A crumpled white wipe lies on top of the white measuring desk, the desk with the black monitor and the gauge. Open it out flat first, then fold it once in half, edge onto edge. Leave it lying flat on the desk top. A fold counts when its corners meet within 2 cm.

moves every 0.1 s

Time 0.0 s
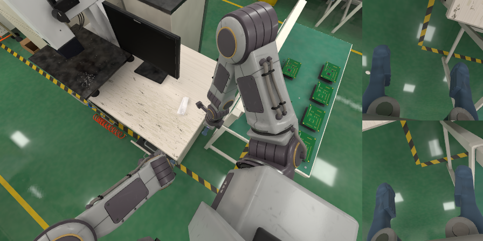C569 R535662305500600500556500583072e532546311 L486660254500600500556500583072e456567222

L500500500500500500460
R492498507499498503500 L496499505502504501460
R479494517497494507500 L490497512506511502460
R468491527496491510500 L485495519509518504460
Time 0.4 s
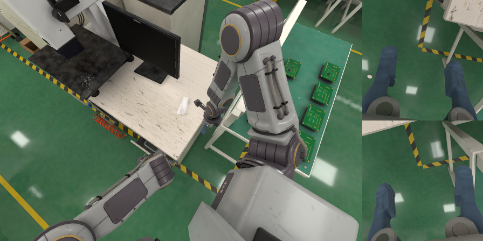C569 R533662307497600499554502584072e533545311 L485659255499600502559499580057e456566221

R462490531495489512500 L483493523510521504460
R460489533495488513500 L482493524511522505460
R460489533494488514500 L482493524511522504467
R459488534494488514500 L482493524511522505500
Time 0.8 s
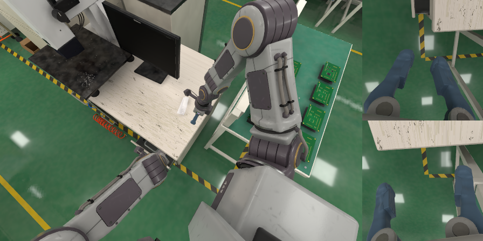C569 R518658318482598490540516590072e539544313 L479657263496599516579493561016e456563220

R460488534494488514500 L481493524511522505500
R460488533495488514500 L481492525511522505500
R460488533495488514500 L482493524511523504500
R460489533495488514500 L483493524511523504500
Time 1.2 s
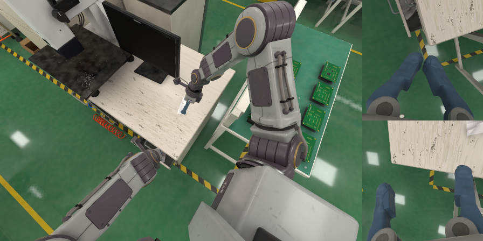C569 R505654329469593481524527593072e542548317 L473655272497596529592491537002e454562218

R460489533495488514500 L482493524512522504500
R460489533494488514500 L482492524512522505500
R460488533494488514500 L482492523512522505500
R460488533495489514500 L482492524511522505500
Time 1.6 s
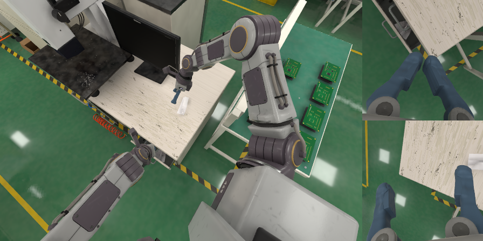C569 R492650340459586469505536593072e542557322 L467652279501591541599493512002e452561215

R460488533495489514500 L483493524511522504500
R460488533495489514500 L483493523511523504500
R460488533495488514500 L483493523511523504500
R470491527496491511500 L486494518509518504500
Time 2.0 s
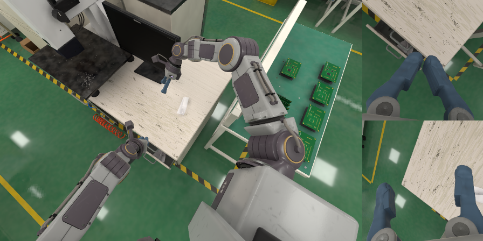C569 R479646349453578459489540591072e540574327 L462650286508587549599497489002e450563214

R484495518497496507500 L491496511506511503500
hold
hold
hold
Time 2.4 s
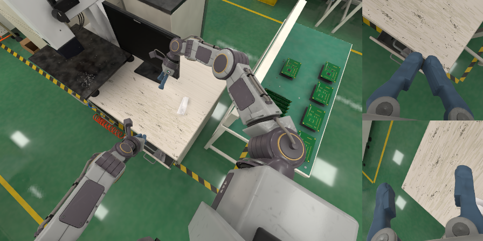C569 R476645354450574455483542589072e539584327 L460649289511584553598501479002e449564213

hold
B500499498
B500493488
B500483470
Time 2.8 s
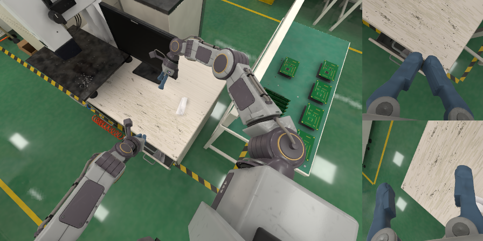C569 R475645354450574455483542589072e539584327 L460649289511584553598501479002e449564213

B500473454
B501468446
L501500501 B501468447
B501475457
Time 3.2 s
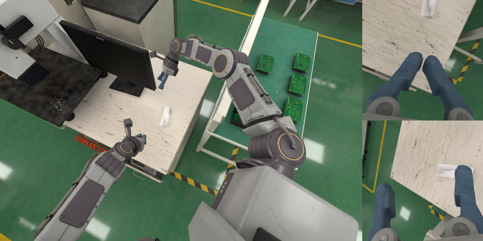C569 R477648356449574457485542590072e537587326 L461652291512584553597500477002e447567213

B500487474
hold
hold
hold
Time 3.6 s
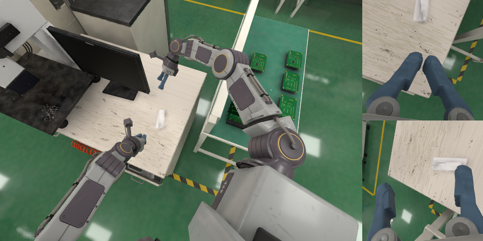C569 R471647352450574455482542589072e535586326 L457651287510584553598501480002e447566212

hold
hold
hold
R500501500 L500501500
R500505500e500505500 L500504500e500505500
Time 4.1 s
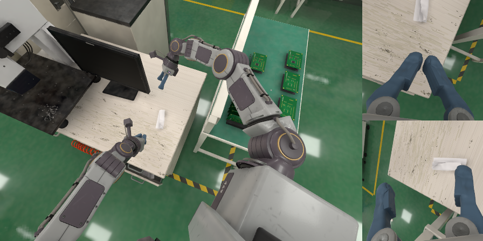C568 R472647352450574455482542589072e535586326 L457651287510584553598500480002e447566211

R500510500e500510500 L500510500e500510500
R500517500e500517500 L500517500e500517500
R500523500e500523500 L500524500e500523500
R500530500e499529500 L500530500e500529501
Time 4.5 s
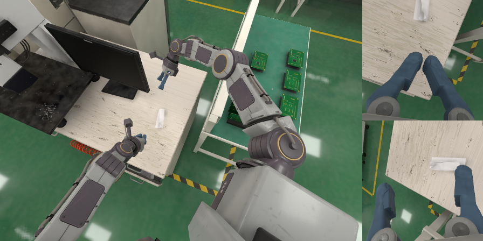C569 R476648355450574456484542589072e539587328 L460652290511584553598501479002e449567214

R500532500e499532500 L500532500e500531501
R500532500e499532500 L500532500e500531501
R500530500e500530500 L500530500e500529500
R500530500e500530500 L500530500e500529500
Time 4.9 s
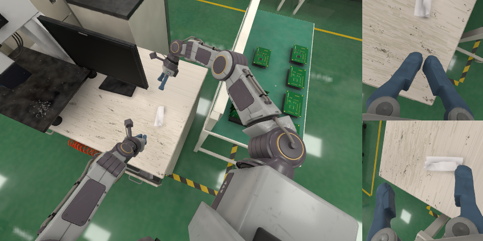C569 R474649354450574455483542589072e537587327 L458653289511584553598500480002e448567214

R500530500e500529500 L500530500e500529500
R500528500e500528500 L500528500e500528500
R500527500e500527500 L500527500e500527500
R500526500e500526500 L500525500e500526499
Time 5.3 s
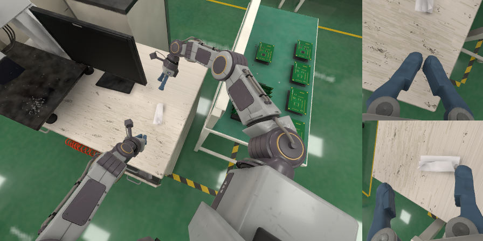C569 R473649356450574456483542589072e536588329 L458653291511584553598501479002e447567216

R500526500e500527500 L500526500e500527500
R500527500e500527500 L500527500e500527500
R500527500e500527500 L500527500e500527500
R500526500e500526500 L500527500e500527500
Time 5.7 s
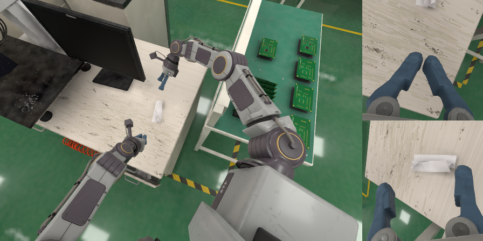C569 R473649354450574456483542589072e536589327 L458653289511584553598500479002e447569214

R500527500e500527500 L500527500e500527500
R500526500e500526500 L500526500e500526500
R500526500e500526500 L500526500e500526500
R500525500e500525500 L500525500e500525500
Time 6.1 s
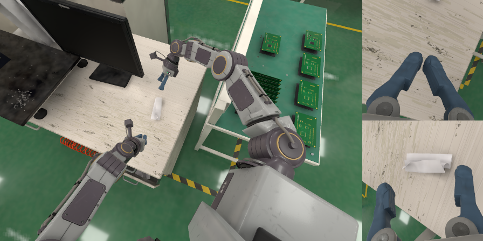C569 R474650352450574456483542589072e537589325 L459655287511584553598500479002e448569211

R500524500e500524500 L500524500e500524499
R500520500e501521500 L500520500e500522498
R500514500e501515500 L500514500e500516498
hold
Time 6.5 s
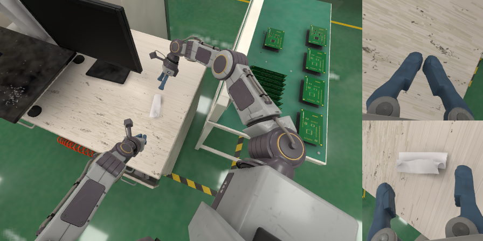C569 R472649354450574455483542589072e535588328 L456653290511584553598501479002e445568214

hold
hold
hold
R497506498500500500460 L500501500500500500540
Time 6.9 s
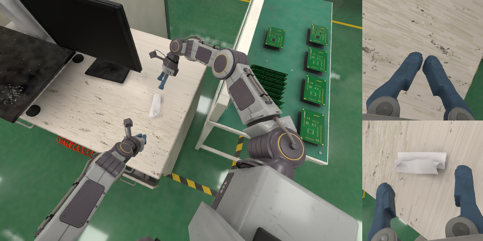C569 R471644352449574456484542589072e534583325 L455648288512584553598501478002e442563212

R495512496500500501460 L500501500500500500540
R493516495500501501460 L500500500500500500540
R492517494500501501460 L500500500500500500540
R492517494501501501463 L500500500500500500540
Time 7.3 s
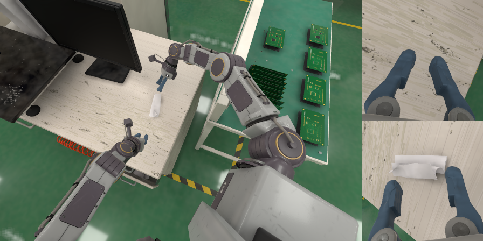C569 R469649351448574457485542590048e532586324 L455648288512584553598501478021e442563212

R492517494 L500500500500500500540
R493517494501500502500 L500500500500500500540
R493516494 L500500500500500500537
R495512496
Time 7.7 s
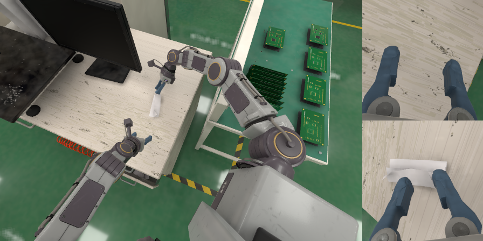C569 R466654349447573457484541590024e531589324 L455648288512584553598501478057e442563212

hold
R499502499500501500500
hold
R500500500
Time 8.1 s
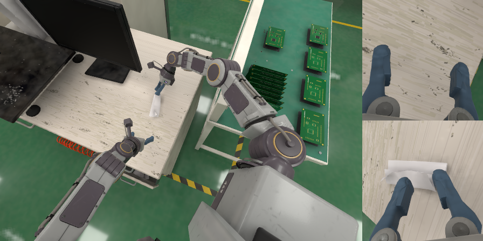C569 R466655348447573458485541590024e530590323 L455648288512584553598501478072e442563212

hold
R498502499
R496506497
R493509494
R492511493
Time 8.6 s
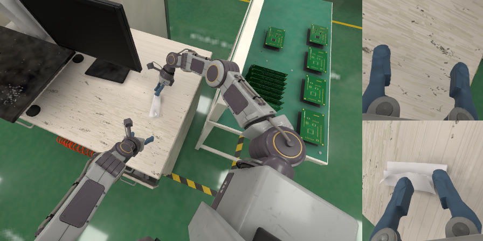C569 R465657348446573458485541590024e529591323 L455648288512584553598501478072e442563212

R491512492
R491512493
R493510494
hold
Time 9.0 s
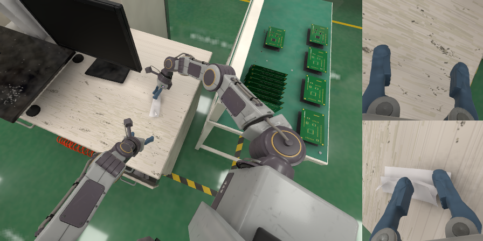C569 R462660345447573458485541590024e527594322 L455648288512584553598501478072e442563212

hold
hold
hold
R500500500500500500482
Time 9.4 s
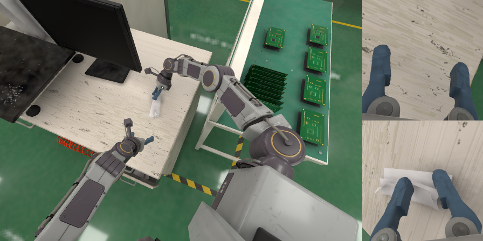C569 R461661345446573458485541590024e527594321 L455648288512584553598501478072e442563212

hold
hold
hold
hold
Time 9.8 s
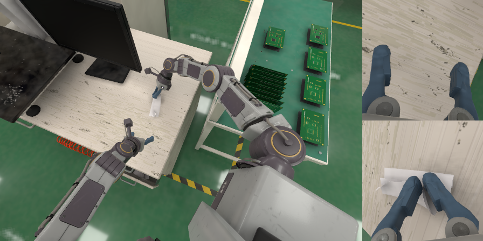C569 R461661345446573458485541590002e527594321 L455648288512584553598501478072e442563212

R500500500500500500497
hold
hold
hold
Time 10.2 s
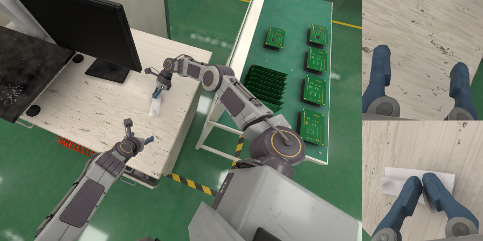C569 R461661345446573458485541590002e527594321 L455648288512584553598501478072e442563212

hold
R500500500500500500510
hold
R499497499500501499500
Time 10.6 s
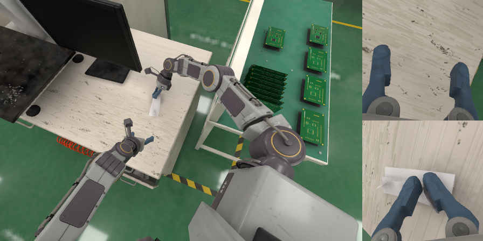C569 R461661345446573458485541590003e527594321 L455648288512584553598501478072e442563212

R499489496502502497497 L500498499
R499482494503504495497 L500495499
R500478493503506493500 L500494499501500500500
R501483495 L500495499
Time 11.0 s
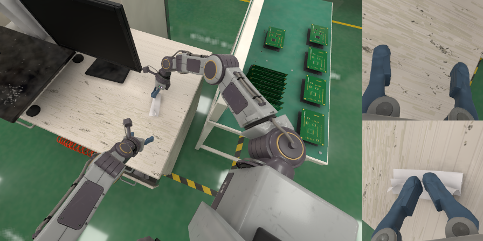C569 R461655343449577462491539592001e527584322 L455647288512584553598501478072e442562212

R501490497
R500496499501501498500
hold
hold
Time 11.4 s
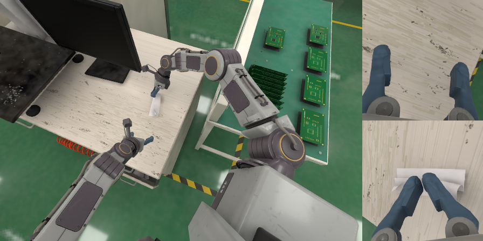C569 R461654343450579464494538592001e526579322 L455646288512584554598501478072e442562211

hold
hold
R503496503
R506492505500500500521
R509493508500497502500
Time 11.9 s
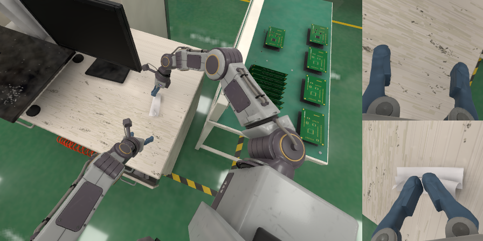C569 R462652344450579464493538592002e527578322 L455646288512584554598501478072e442562211

R510497509501494504500
R511501510501492506500
R510503511501490507500
R510504511501490508500
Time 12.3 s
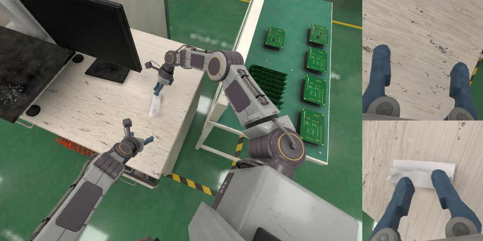C569 R465652347448576460482536592022e529582323 L455646288512584554598501478072e442562211

R510505511501490508500
R507506507501492506500
R504509504501494505500
R499511499
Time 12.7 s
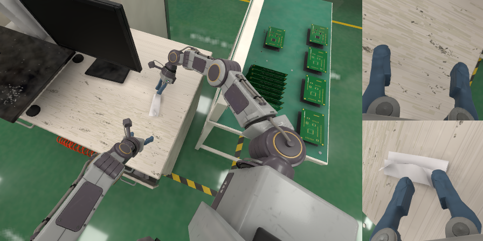C569 R468655349447573456472534590022e531591323 L455646288512584554598501478072e442562211

R495513496
R492513493
R491512493
R491512492
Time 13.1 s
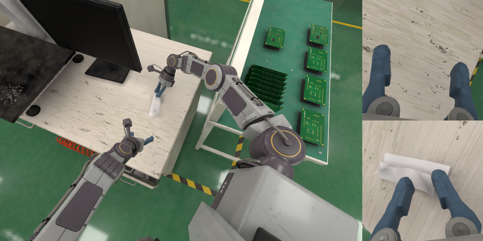C569 R465659347447572456471533590022e529595322 L455646288512584554598501478072e442562211

R492511493
R494509495
hold
hold
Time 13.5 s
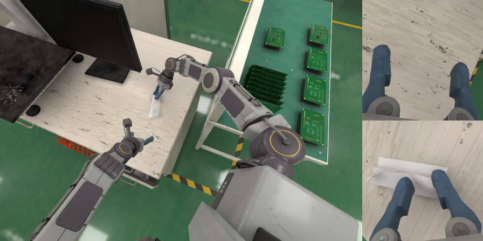C569 R463661345447572456471533590022e528597321 L455646288512584554598501478072e442562211

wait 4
R500500500500500500484
hold
hold
hold
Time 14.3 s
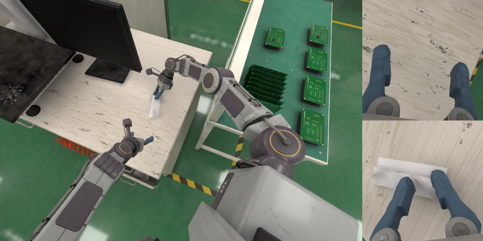C569 R463661345447572456471533590017e528597321 L455646288512584554598501478072e442562211

hold
hold
hold
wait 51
R500496500501501499500
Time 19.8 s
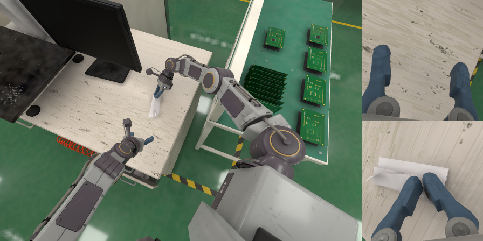C569 R463661345447572456471533590002e528597321 L455646288512584554598501478072e442562211

R500492499501502498500
R500489499501502498500
R500489499501503497500
R500489498501503497500
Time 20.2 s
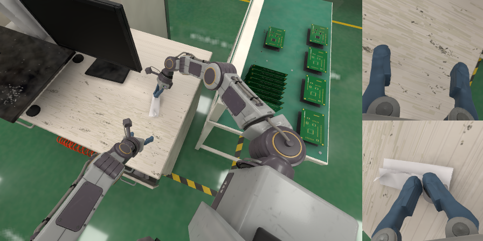C569 R463659345447574458474533591002e528591322 L455646288512584554598501478072e442562211

R500489498501503497500
R500489499501503497500
R501489499
R501492499500502498500
